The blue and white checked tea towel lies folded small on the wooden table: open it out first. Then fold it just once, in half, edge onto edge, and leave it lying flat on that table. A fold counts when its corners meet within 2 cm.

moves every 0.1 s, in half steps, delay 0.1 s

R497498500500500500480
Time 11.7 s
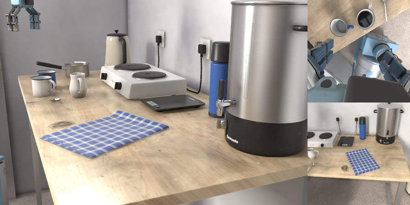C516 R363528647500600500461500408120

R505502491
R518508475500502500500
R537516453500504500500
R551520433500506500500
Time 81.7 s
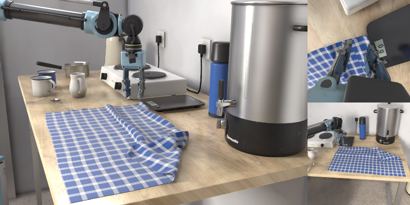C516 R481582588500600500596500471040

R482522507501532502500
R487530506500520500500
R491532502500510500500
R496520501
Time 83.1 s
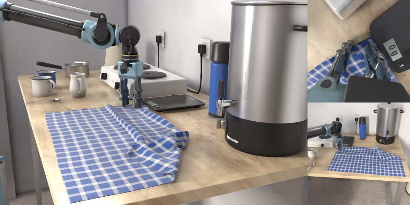C516 R478592589499600500589501454041

hold
hold
hold
hold
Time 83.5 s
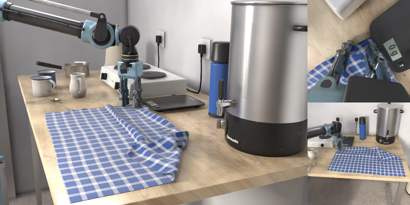C516 R478592589499600500589501454040

hold
R500498500500500500490
R502498499
R505498496501500502480
R506498498
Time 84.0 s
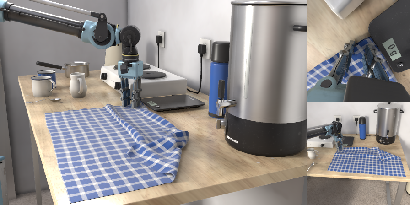C516 R478592588499600500589501454020

R506498498500500500490
R506498498
R505500496500500500495
R505498496500500500495
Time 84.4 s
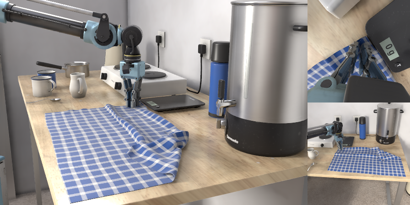C516 R480592588498600500589502454003

R506498498
hold
R499500498
hold
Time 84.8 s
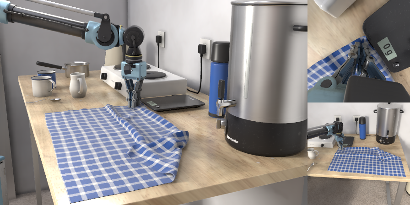C516 R481592587498600500589502454003

hold
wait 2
R500482503500498500500
R501464504500494500500
R506448511499476498500
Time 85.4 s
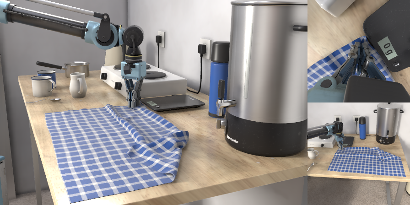C516 R481591587498600501589502454003

R514444517500456497500
R520442525500444497500
R524446527500440497500
R527456527500436497500
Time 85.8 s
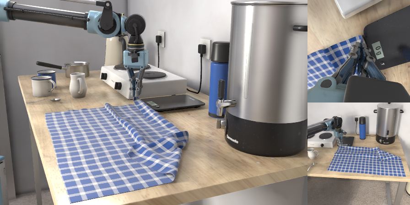C516 R484579591499600500599501485003

R528466526500436497500
R528472526499436498500
R528478526499436498500
R528490526502436499500
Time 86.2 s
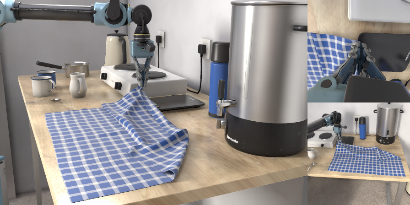C516 R491572596500600500595500530003

R530502525502438499500
R532514521500438500500
R531524519499438498500
R527534514500446497500
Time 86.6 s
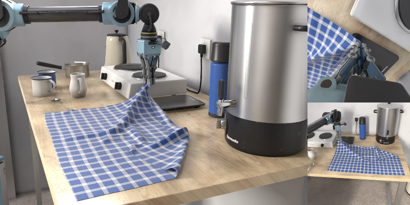C516 R497573600500600500576500565002

R520536509502456499500
R517538505502466499500
R512534503500474500500
R506522501500484500500
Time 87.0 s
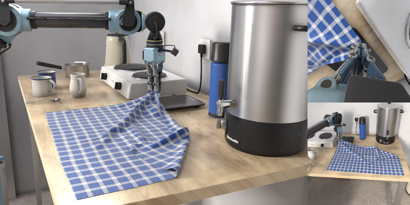C516 R502581602500600500550500587002

hold
hold
hold
hold
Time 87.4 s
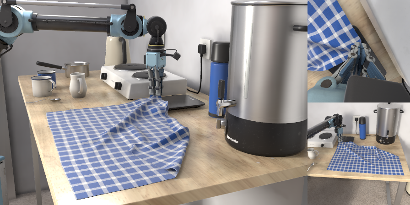C516 R503584602500600500544500590002

hold
hold
hold
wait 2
R500498503499500498522
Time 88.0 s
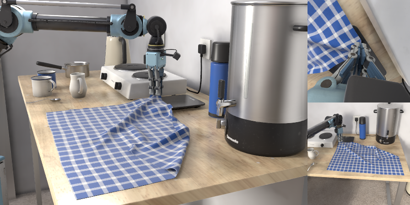C516 R503584602500600500544500590002

R501498504
R506500511
R513500516
R518494522
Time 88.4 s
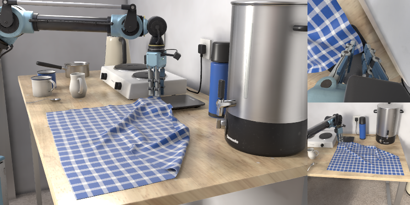C516 R504584604500600500544500590025

R522484524
R515472516
R507462505500500500500
R502470499
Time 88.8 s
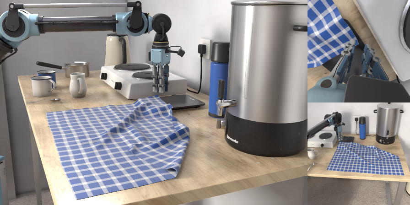C516 R508579607500600500544500590025

R500488500
hold
hold
R495484484500506500522
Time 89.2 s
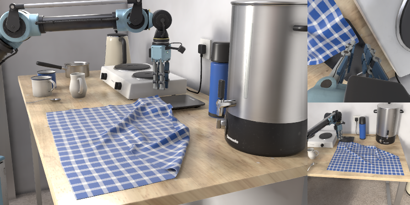C516 R508578607500600500544500590025

R488470463500514500500
R480458434500522500500
R477456413500528500500
R473470393500534500500
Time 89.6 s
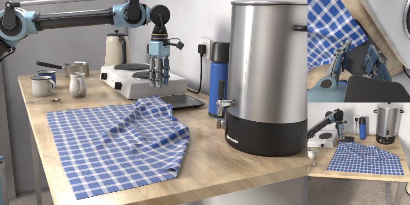C516 R505571594500600500556500583047

R472486382500538500500
R471498374500538500500
R471500374500538500500
R472502376498540501500
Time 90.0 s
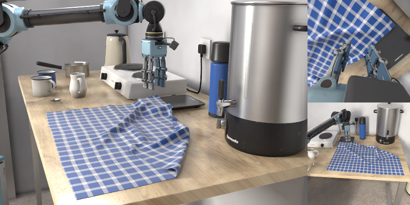C516 R499570569500600501577499564047

R472502376498540501500
R471500374497538500500
R471500374497538500500
R472500376498538501500
